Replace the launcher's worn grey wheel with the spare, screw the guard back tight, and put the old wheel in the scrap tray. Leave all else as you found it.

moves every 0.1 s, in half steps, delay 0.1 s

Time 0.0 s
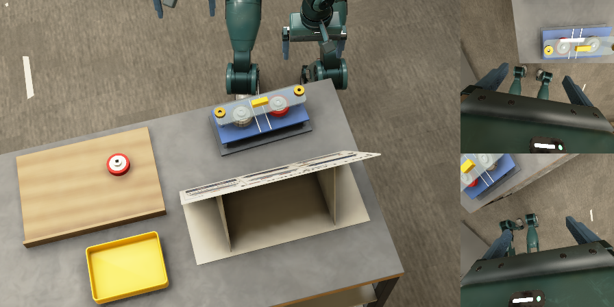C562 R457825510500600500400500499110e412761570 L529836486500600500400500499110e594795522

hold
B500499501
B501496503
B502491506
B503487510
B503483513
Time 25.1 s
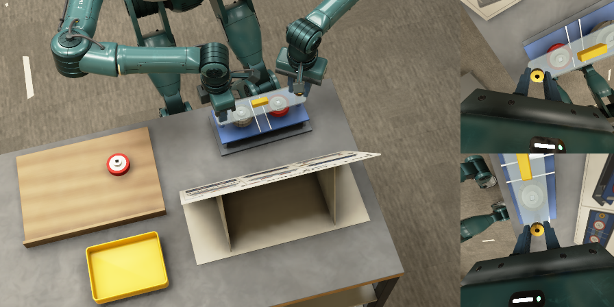C562 R475862464500600500534500406026e400803468 L523862478500600500407500536026e568811538

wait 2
R500500500500454500500 L500500500500454500500
R500500500500408500500 L500500500500406500500e500494500
R500500500500388500500 L500502500500388500500
R500500500500386500500 L500502500500388500500
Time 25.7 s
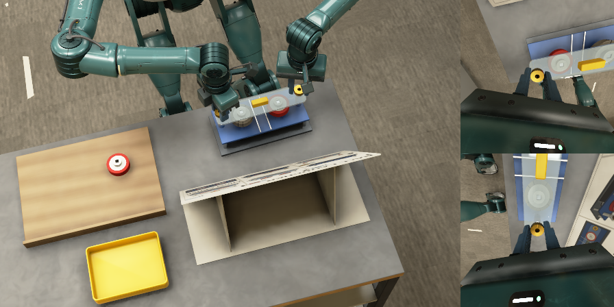C562 R475862464500600500562500422026e400804468 L523862478500600500400500504026e568810538

R500500500500388500500 L500502500502388500500
R500500500500388500500 L500502500502388500500e498490500
R500500498500386500500e502502500 L500502500500388500500
R500500498500386500500 L500500500500386500500
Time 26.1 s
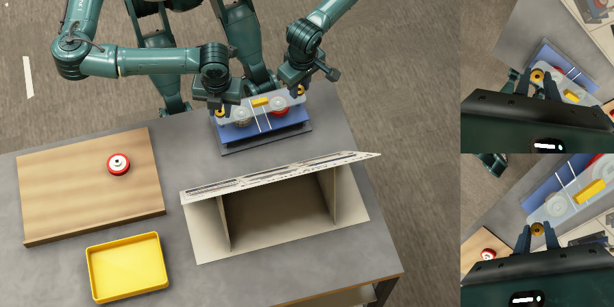C562 R475862464500600500600500494026e399806468 L523862478499600500430500429026e568809538

R500500498498388500500 L502502500500388500500
R500500498498388500500 L502502500500386500500
R500500498500386500500 L502502500502386500500
R500500498500388500500 L502502500502388500500
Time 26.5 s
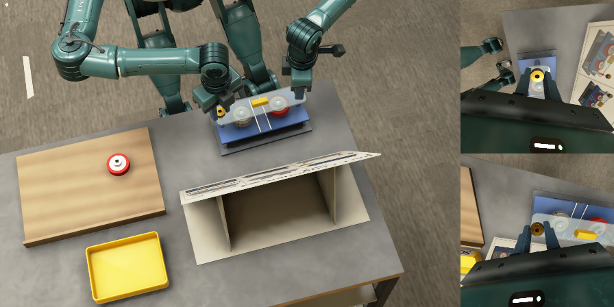C562 R474862464500600500571500570026e399807468 L522862478500600500506500400026e568808538

R500500498500386500500 L502502500500386498500
R502500500500388500500 L502502500500388498500
R502500500500386500500e500500500 L502502500502386500500
R502500500500386500500 L502502500500386500500
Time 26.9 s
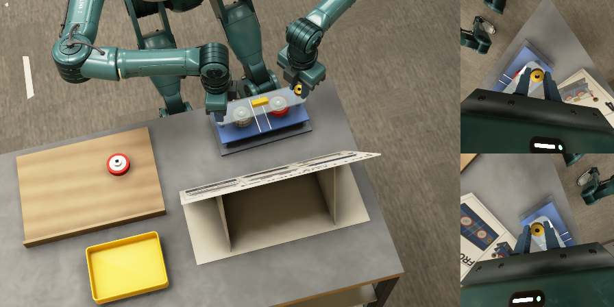C562 R474862464500600500497500600026e399808468 L522862478500600500578500437026e568808538

R502500500500386500500 L502502500500386500500
R500500500500388500500 L502502500500386500500
R500500500500388500500 L500500500502388500500
R500500500500386500500 L500500500502388500500
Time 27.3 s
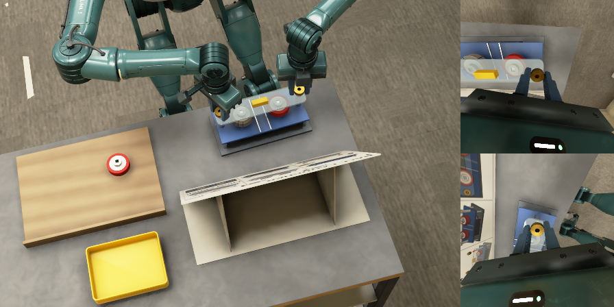C562 R474862464500600500424500565026e400809468 L522862478500600500599500516026e568807538

R502500500500386500500 L500500500500386500500e498488500
R502500500500386500500e500498500 L500500500500386500500
R500500500500388500500 L500502500500388500500
R500500500500388500500 L500502500500388500500
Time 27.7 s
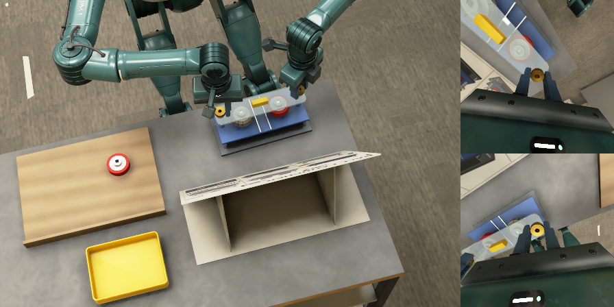C562 R474862464500600500401500486026e400810468 L522862478500600500554500584026e568805538

R500500500500388500500 L500500500502388500500
R500500500500392500500 L500500500502392500500
R500500500500416500500 L500500500500416500500
R500500500500446500514 L500500500500446500515
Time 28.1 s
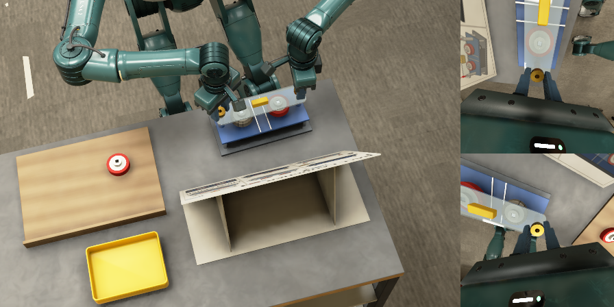C562 R475862464500600500443500418026e400810468 L522862478500600500476500597026e568804538

R500500500500474500508 L500500500502474500508
R500500500500492500500
L500500500500498500500
hold
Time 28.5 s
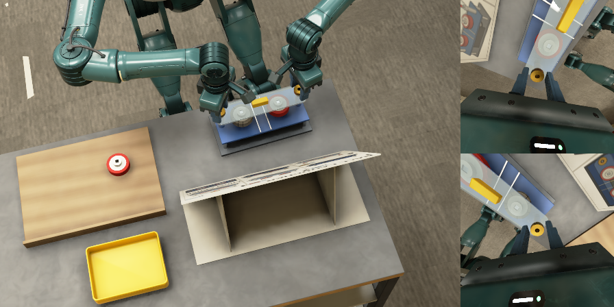C562 R475862464500600500465500406034e400811468 L523862478500600501452499588034e568804538

hold
R500500500500544500500 L500500500500546500500
R500500500500588500500e500494500 L500500500500590500500
R500500500500606500500 L500500500500606500500
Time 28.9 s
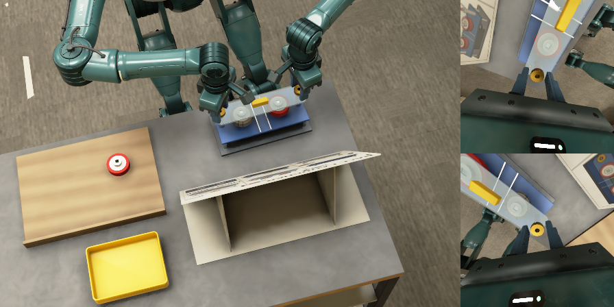C562 R475862464500600500454500411034e400811468 L522862478500600500463500593034e568804538

R500500500500606500500 L500502500500606500500
R500500500500608500500 L500502500500608500500
R500500500500610500500e496490501 L500500498500608500500
R500500500500608498500 L500498498498608500500e502504502
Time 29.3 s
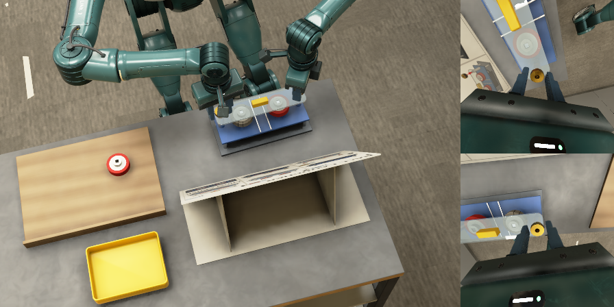C562 R475862464500600500408500461034e400810468 L522862478500600501531499595034e568806538

R500498500500606500500 L500500500500608500500
R500498500500606500500 L500498500500606500500
R500502500500606500500 L500502500500606500500
R500500500500608498500 L500500500500608500500
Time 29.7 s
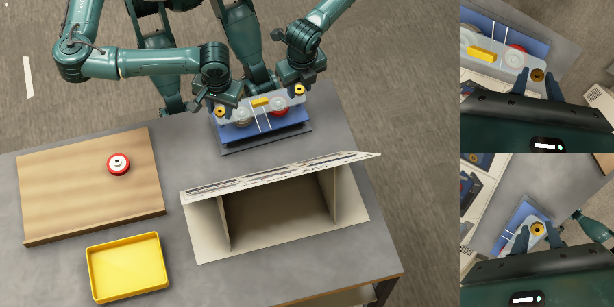C562 R474862464500600500412500547034e400808468 L522862478500600500594500535034e568807538

R500500500500608500500 L500500502500608500500
R500500500500608500500 L500500500500608502500
R500500500500608500500 L500500500500608502500
R500500500500608500500 L500500500500608500500e500500500
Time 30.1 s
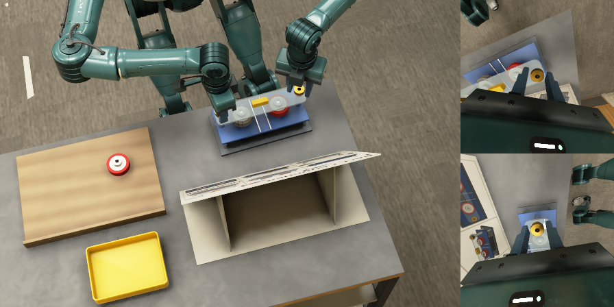C562 R474862464500600500473500596034e400808468 L522862478500600500591500458034e568808538

R500500500500608500500 L500500500500608500500
R500500500500606500500 L500500500500606500500
R500500500500608500500 L500500500500606500500
R500500500500608500500e498488502 L500500500500608500500
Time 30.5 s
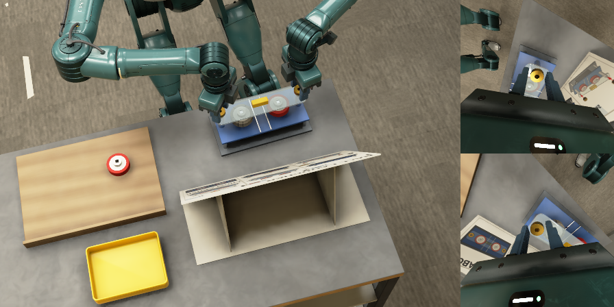C562 R475862464500600500549500587034e400807468 L523862478500600500533500406034e568809538

R500500500500606500500 L500500500500608500500e500500500
R500500500500606500500 L500500500500608500500
R500500500500608500500 L500500500500606500500
R500500500500610500500 L500502500500608500500
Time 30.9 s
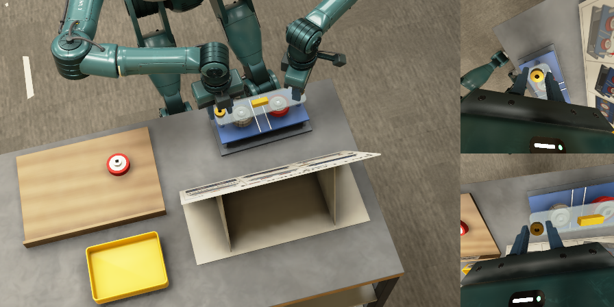C562 R475862464500600500597500526034e400805468 L523862478500600500456500410034e568809538

R500500500500608500500 L500500500500608500500
R500500500500606500500 L500500500500608500500
R500500500500608500500 L500500500500608500500
R500500500500608500500 L500500500500606500500
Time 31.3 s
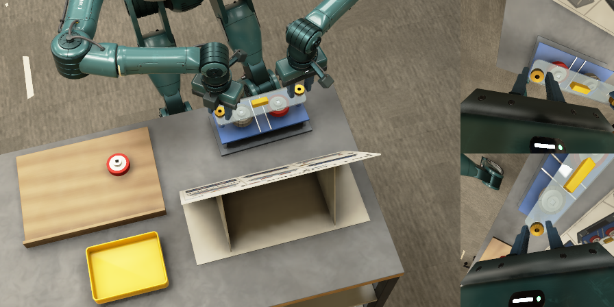C562 R475862464500600500585500448034e400804468 L523862478500600500405500470034e568810538

R500500500500602500487 L500500500500602500487
R500500500500564500500 L500500500500564500500
L500500500500524500500
hold
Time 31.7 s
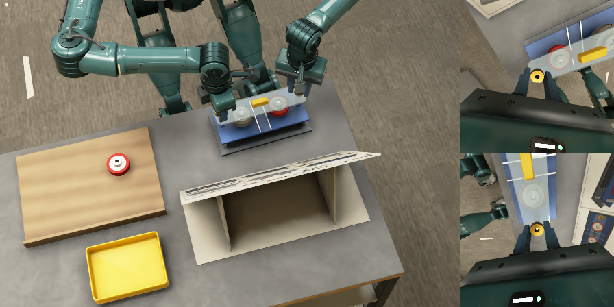C562 R475862464500600500535500406026e400804468 L523862478500600500406500535026e568811538

hold
hold
hold
R500500500500454500500 L500500500500452500500e500494500
R500500500500408500500 L500500500500406500500
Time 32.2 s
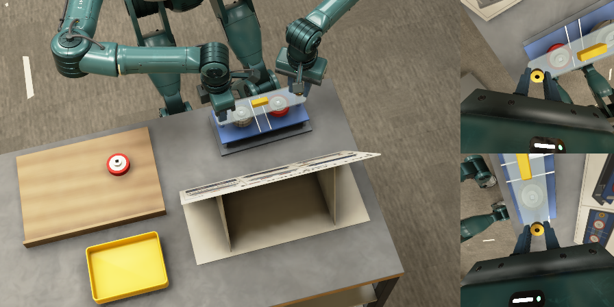C562 R475862464500600500537500407025e400804468 L523862478500600500406500534026e568811538

R500500500500390500500 L500500500500388500500
R500500500500388500500 L500500500500388500500
R500500500500386500500 L500500500500388500500e498490500
R500500500500386500500e502506500 L500500500500388500500
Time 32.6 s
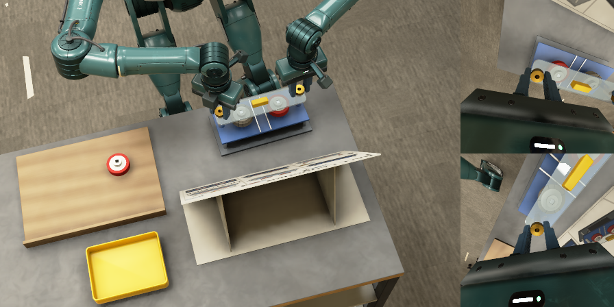C562 R475862464500600500593500463025e399805468 L523862478500600500411500454026e568810538

R500500500500388500500 L500500500500386500500
R500500500500388500500 L500500500500388500500
R500500500500388500500 L500500500500388500500
R500500500500388500500 L500500500500388500500
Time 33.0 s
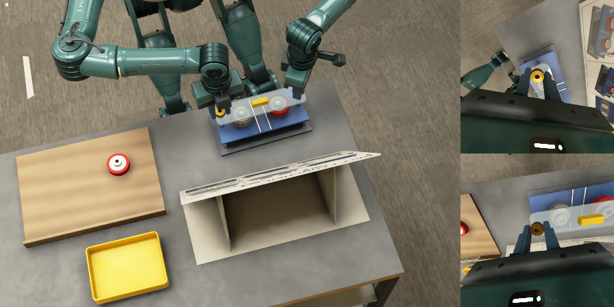C562 R475862464500600500590500544025e399806468 L523862478500600500474500403026e568808538

R500500500500386500500 L500500500500386500500
R500500500500386500500e502496500 L500500500500386500500
R500500500500388500500 L500500500500388500500
R500500500500386500500 L500500500500386500500
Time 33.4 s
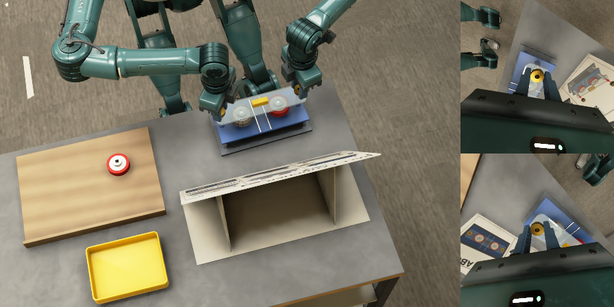C562 R474862464500600500527500596025e399807468 L522862478500600500555500416026e568808538

R500498500500388500500 L500500500500388500500
R500498500500386500500 L500500498500386500500
R500498500500386500500 L500500498500386500500
R500498500500386500500 L500500500500386500500
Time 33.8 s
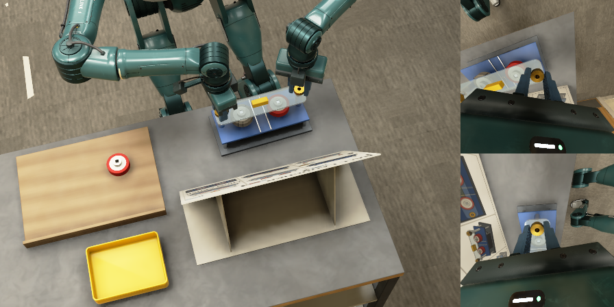C562 R474862464500600500448500585025e399808468 L522862478500600500599500484026e568808538

R500498500500386500500 L500500500500386500500e498488500
R500498500500388500500 L500500500500388500500
R500498500500388500500e500498500 L500500500500388500500
R500498500500386500500 L500500500500386500500
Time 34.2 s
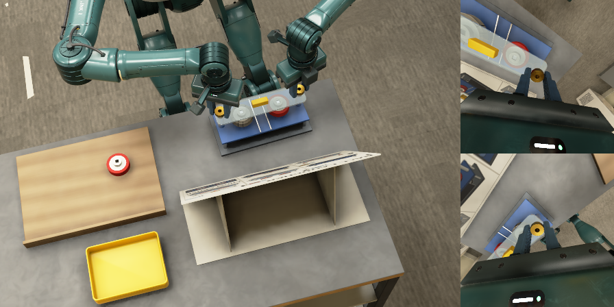C562 R474862464500600500404500528025e400810468 L522862478500600500584500554026e568806538

R500498500500388500500 L500500500500388500500
R500498500500386500500 L500500500500386500500
R500498500500386500500 L500500500500386500500
R500498500500390500500 L500500500500390500500
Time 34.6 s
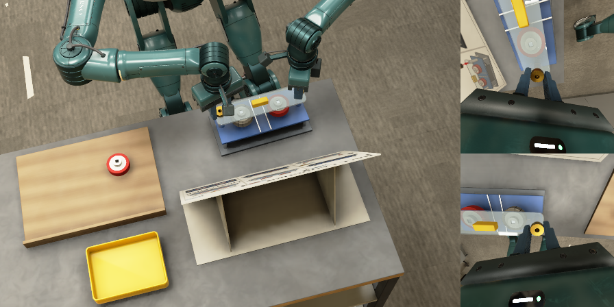C562 R475862464500600500420500439025e400810468 L522862478500600500506500600026e568805538

R500498500500416500500 L500500500500416500500
R500498500500446500515 L500500500500446500515
R500498500500474500508 L500500500500474500508
R500500500
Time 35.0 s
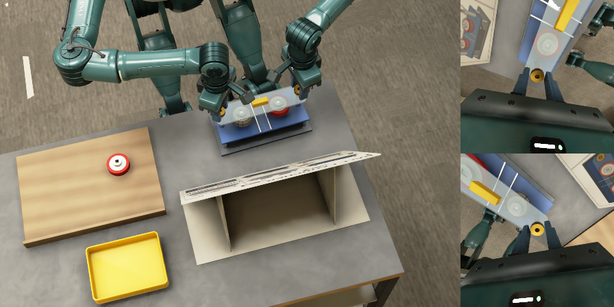C562 R475862464500600500463500407034e400811468 L522862478500600500454500589035e568804538

hold
R500502500500500500500
hold
R500500500
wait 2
R500500500500544500500e500494500 L500500500500544500500
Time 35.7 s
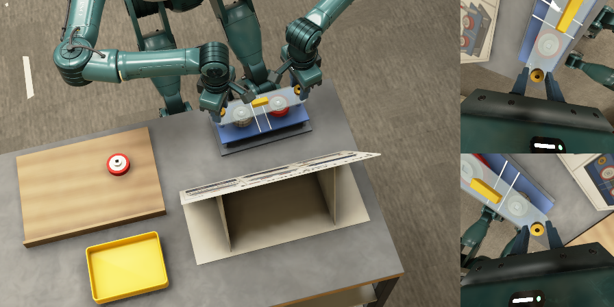C562 R475862464500600500464500407033e400811468 L522862478500600500453500588034e568804538

R500500500500588500500 L500500500500588500500
R500500500500608500500 L502500500500606500500
R500502500500608500500 L502502500500606500500
R500500500500608500500e496490501 L500500500500608500500
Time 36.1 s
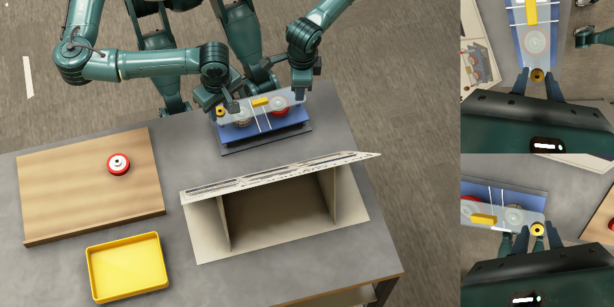C562 R475862464500600500417500444033e400810468 L522862478500600500512500599034e568805538

R500500500500608500500 L500500500500608500500e500504500
R500498500500608500500 L500498500500608500500
R500498500500606498500 L500498498500608500500
R500502500500608500500 L500502500500608500500
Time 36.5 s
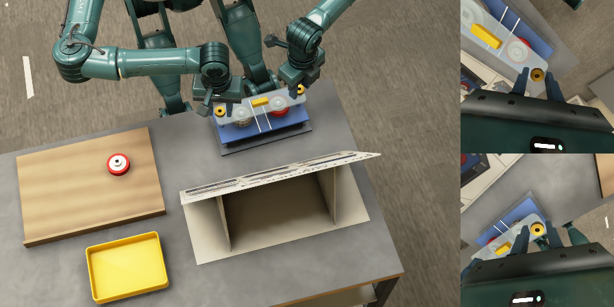C562 R474862464500600500401500510033e400808468 L522861478500600500573500569034e568806538

R500500500500608500500 L500500500500606500500
R500500500500608500500 L500500500500608500500
R500500500500608500500 L500500500500608500500
R500500498500608500500 L500502500500608500500
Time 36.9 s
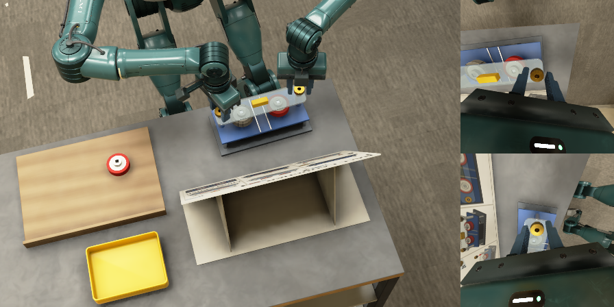C562 R474862464500600500446500584033e399808468 L522862478500600500599500486034e568807538

R500498500500608500500 L500502500500608500500e502500502
R500500500500608500500 L500500500500608500500
R500500500500606500500 L500498500500608500500
R500500500500608500500 L500500500500608502500
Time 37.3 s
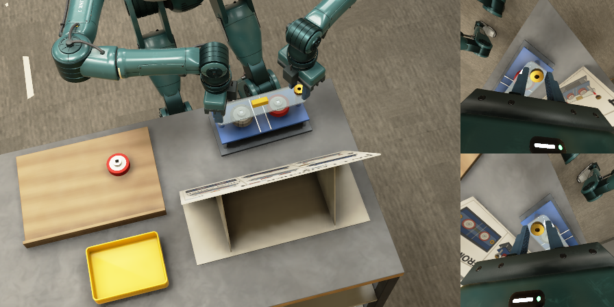C562 R474862464500600500523500597033e399807468 L523862478500600500559500419034e568808538

R500500500500608500500 L500500500500606502500
R500502502500608500500e498488502 L500500500500608500500
R500500500500606500500 L500500500500608500500
R500498500500608500500 L500500500500608500500e500500500
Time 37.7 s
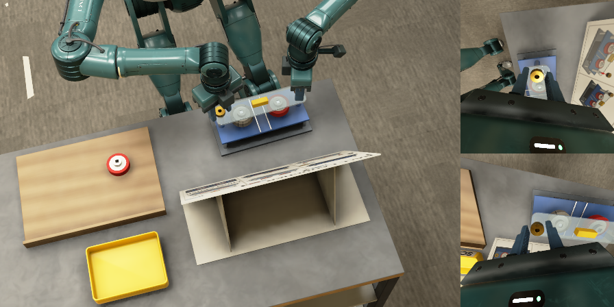C562 R474862464500600500586500552033e399806468 L523862478500600500483500401034e568809538

R500500500500608500500 L500500500500606500500
R500502500500608500500 L500500502500608500500
R500500500500606500500 L500502500500608500500
R500500500500608500500 L500500500500608500500
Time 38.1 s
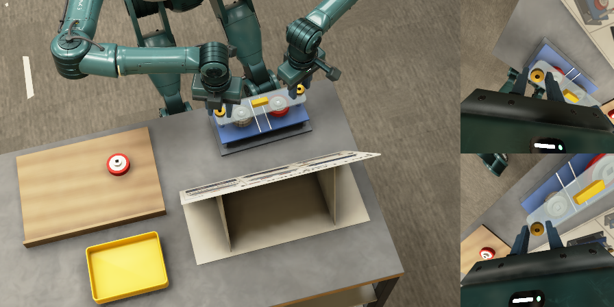C562 R475862464500600500597500475033e399805468 L523862478500600500418500443034e568810538

R500500500500608500500 L500498500500608500500
R500500500500610500500 L500500500500610500500
R500500500500600500481 L500502500500600500481e500498500
R502500500500564500500 L500500500500564500500
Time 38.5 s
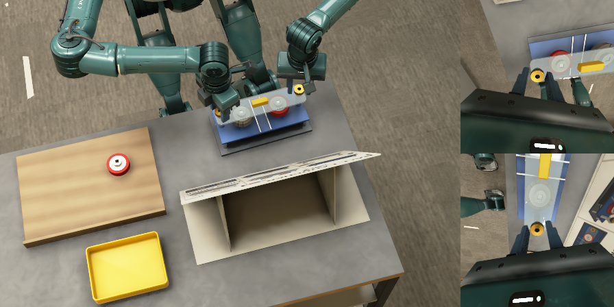C562 R475862464500600500550500414033e399804468 L523862478500600500402500519033e568811538

hold
R502500500500504500500 L500498500500504500500
hold
hold
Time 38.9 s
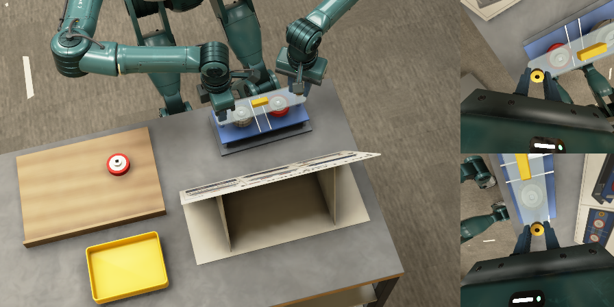C562 R475862464500600500532500405025e400803468 L523862478500600500407500537026e568810538

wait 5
L502496500500454500500
L502496500500408500500
L502496500500388500500
R502500500500492498500 L500496500500388500500
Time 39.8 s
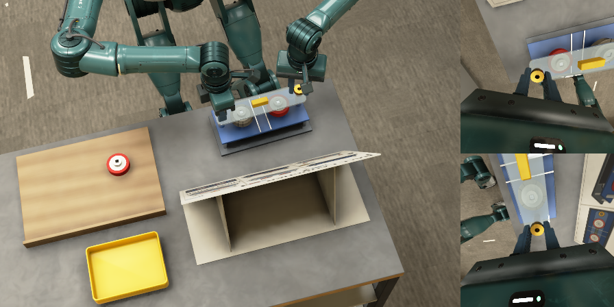C562 R475862464500600500532500405025e400803468 L523862478500600500400500506026e568810538

R502500500500454500500 L500496500500388500500e498488500
R502500500500412500500e500504500 L502496500500388500500
R502500500502390500500 L502496500500388500500
R502500500500386500500 L502496500500388500500
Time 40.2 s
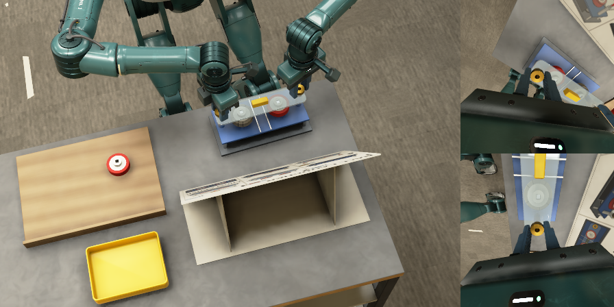C562 R475862464500600500553500415025e400804468 L523862478500600500422500438026e568809538

R500498500500388500500 L502496500500388500500
R500498500500386500500 L502496500500388500500
R500498500500386500500 L502496500502388500500
R500498500500388500500 L502496500502388500500
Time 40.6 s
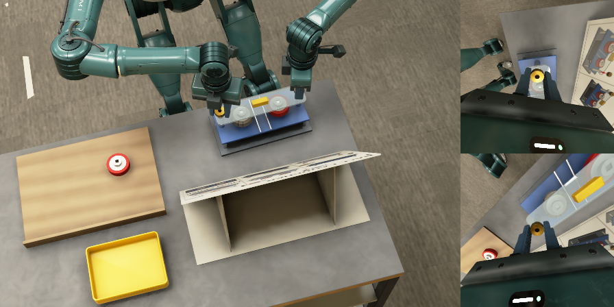C562 R475862464500600500600500491025e399805468 L522862478499600500503500400026e569808538

R500498500500388500500e500500500 L502496500500386498500
R500498500500388500500 L502496500500388498500
R500498500500388500500 L502496500500388500500
R500498500500388500500 L502496500500388500500
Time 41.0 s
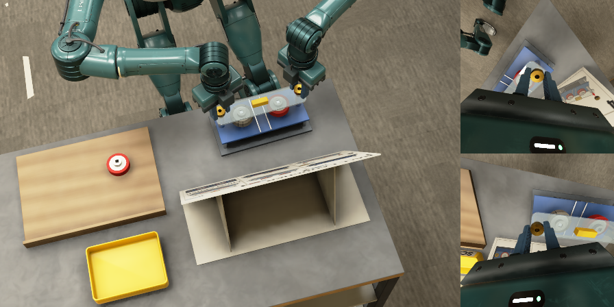C562 R474862464500600500573500568025e399806468 L522862478500600500576500435026e568807538

R500498500500388500500 L502496500502388500500
R500498500500388500500 L502494500502388500500
R500498500500388500500 L500496500500386500500
R500498500498388500500e502498500 L500496502500388498500e498486500
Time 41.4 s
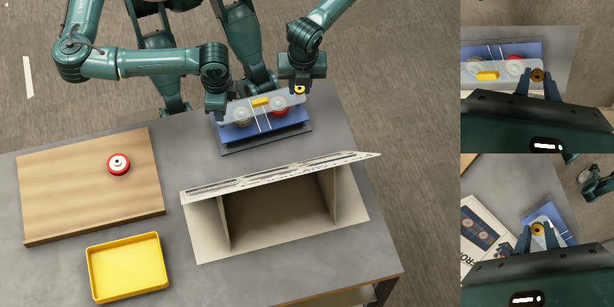C562 R474862464500600500511500599025e399808468 L522861478499600500600501501026e568807538

R500498500498388500500 L500494502500388500500
R500496500500386500500 L498492500500388500500
R500498500500388500500 L500496500502388500500
R500496500500388500500 L500494500502388500500
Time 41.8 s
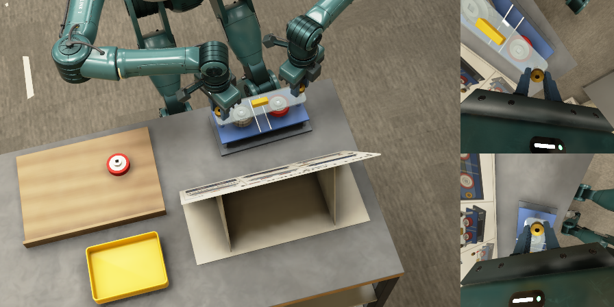C562 R474861464501600500426501567025e399808468 L522860478500600500559500581026e568804538

R500494500500386500500 L500492500500388500500
R500494500500388502500 L500492500500394500500
R500494502500388500500e502494500 L500496500500412500500
R500492502500388500500 L500500500500436500500
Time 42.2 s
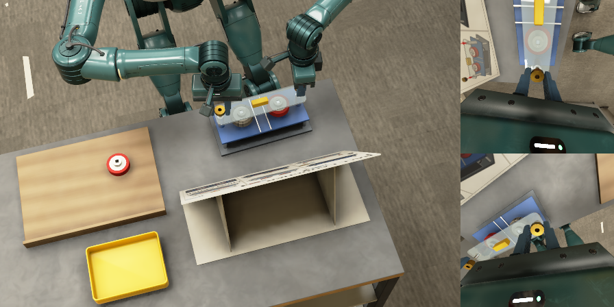C562 R475860464501600500400501502025e400809468 L523859478500600500491500600026e568803538

R498492500500390500500 L500500500500466500500
R500494500500392500500
R500496500500412500500
R500498500498436500500 L500500500500500500500
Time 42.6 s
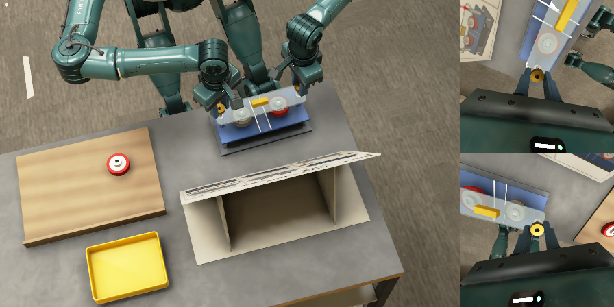C562 R475859464500600500431501428025e399809468 L523858478500600500453500588026e568802538

R500500500498466500500
R500500500
hold
hold
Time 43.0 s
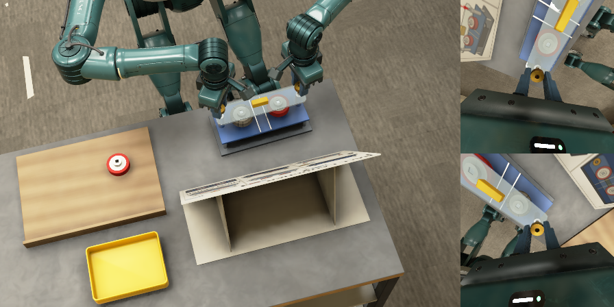C562 R475859464501600500464500407025e399809468 L523858478500600500453500588026e568802538

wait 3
R500500500500498500500 L500500500
hold
hold
R484486498500508500500 L511486493
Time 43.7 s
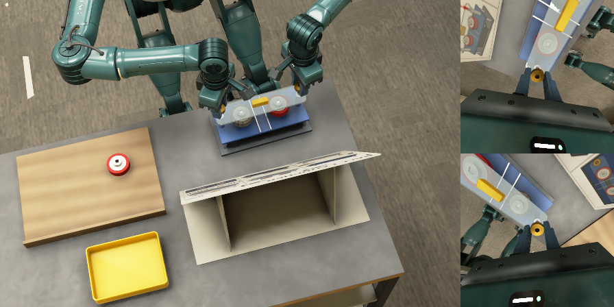C562 R475859464500600500464500407025e399809468 L523858478500600500453500588026e568803538

R464474498500516500500 L524474483500502500500
R434478496500524500500 L546478467
R410492495502530500500 L566494454500504500500
R398502493502534500500 L575512447500504500500
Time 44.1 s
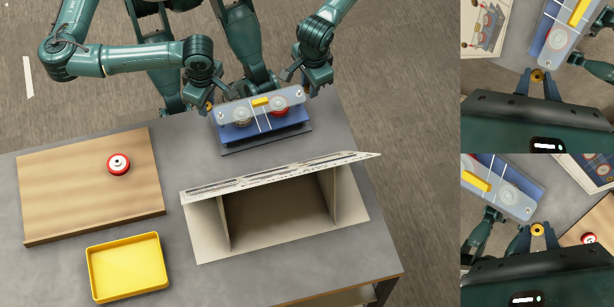C562 R464855463501600500452500412025e392808469 L530855473499600500454500589026e568802538

R400514494502536500500e404506530 L573526449500504498500
R422544496500538502500e426516527 L553554462498506498500
R446574497500538502500e451528520 L533580476
R470596498500536502500e470536512 L518596488500504500500e497524496
